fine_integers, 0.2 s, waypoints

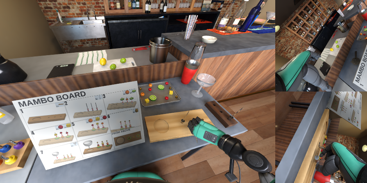R 343 -293 48, 80 -25 -54, 30 96 -1, 15, tips 15 26 124, 15 67 125, 6 44 75, -10 41 66, -21 39 59. L 320 423 454, 35 10 -93, -91 28 -31, 96, tips 15 12 123, 21 -106 124, 4 -106 125, -13 -107 122, -28 -104 102. Base. Head 0 42. Camera 103 0 513, 71 0 -70, 0 -100 0
34292,-29250,4777,3155,21200,-1835,1466,1500,2587,12421,1498,6726,12532,604,4380,7468,-1026,4057,6572,-2143,3899,5937,31964,42252,45362,-16957,22162,-1862,9600,1506,1200,12308,2108,-10568,12423,398,-10622,12529,-1253,-10689,12154,-2813,-10440,10220,0,0,0,-6,7318

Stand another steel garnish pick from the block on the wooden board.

34291,-29245,4054,3151,21199,-1826,1484,1498,2579,12422,1451,6786,12529,594,4405,7422,-1032,4055,6586,-2114,3903,5939,32009,42227,45383,-16953,22162,-1858,9600,1506,1198,12309,2109,-10566,12423,397,-10620,12530,-1254,-10689,12155,-2814,-10439,10221,7,17,-5,-36,7298
